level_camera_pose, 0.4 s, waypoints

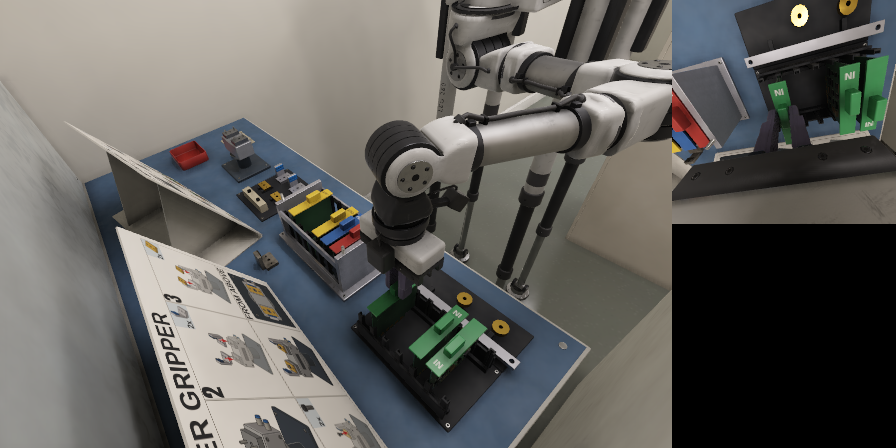R 46 422 302, 0 100 0, 61 0 -80, 16. Base. Camera 535, -8 68 73, 99 12 0
R511606325500600500561500420016 B500500500

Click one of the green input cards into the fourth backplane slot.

R511605325501600501561500421000 B499500500
